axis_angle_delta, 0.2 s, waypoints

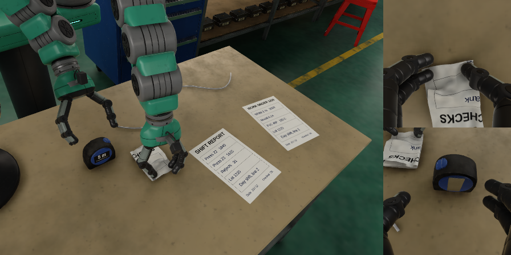R 640 -105 61, 73 -12 -68, -8 -99 9, 93, tips 0 -56 146, 12 54 146, -12 54 147. L 821 -37 18, 22 -3 -97, -35 -93 -5, 34, tips 0 26 145, 12 -25 147, -12 -25 146. Camera 1099 -372 602, -39 60 -70, 74 66 14

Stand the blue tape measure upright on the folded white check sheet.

right position: 0.1 -0.5 -0.4; rotation: 0.63 0.02 -0.77 3.2; gripper: 9.3; thumb: 0.0 0.1 -0.1; index: 0.0 0.0 0.0; middle: 0.0 0.0 0.0
left position: 0.0 0.0 -0.7; rotation: -0.92 0.31 -0.25 0.1; gripper: 3.7; thumb: 0.0 0.2 0.1; index: 0.0 0.0 0.0; middle: 0.0 -0.1 0.2
